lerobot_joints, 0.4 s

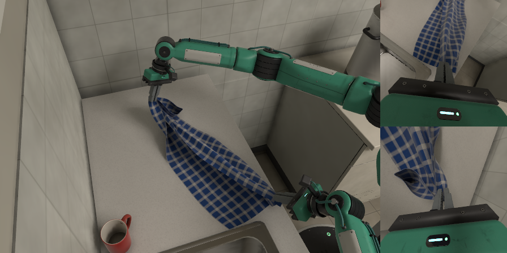R joints 77 59 -59 41 87 -82 -134, 700 -701 148, 34 17 -93, 85 36 38, 5. L joints 79 13 -93 122 39 -62 57, 428 -172 129, 35 -64 -68, -88 -47 -1, 2. Torso joints 694. Camera 835 175 973, -21 -63 -75, -95 31 1
{"right_j1.pos": 76.6, "right_j2.pos": 59.1, "right_j3.pos": -58.7, "right_j4.pos": 41.5, "right_j5.pos": 86.6, "right_j6.pos": -82.0, "right_j7.pos": -133.9, "right_grip.pos": 5, "left_j1.pos": 78.8, "left_j2.pos": 12.7, "left_j3.pos": -92.7, "left_j4.pos": 122.4, "left_j5.pos": 39.2, "left_j6.pos": -62.1, "left_j7.pos": 57.0, "left_grip.pos": 2, "t1.pos": 694.0}

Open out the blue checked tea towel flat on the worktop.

{"right_j1.pos": 76.0, "right_j2.pos": 60.0, "right_j3.pos": -58.4, "right_j4.pos": 42.2, "right_j5.pos": 86.1, "right_j6.pos": -80.3, "right_j7.pos": -133.9, "right_grip.pos": 6, "left_j1.pos": 78.8, "left_j2.pos": 12.8, "left_j3.pos": -92.7, "left_j4.pos": 122.4, "left_j5.pos": 39.3, "left_j6.pos": -62.0, "left_j7.pos": 56.9, "left_grip.pos": 0, "t1.pos": 694.0}
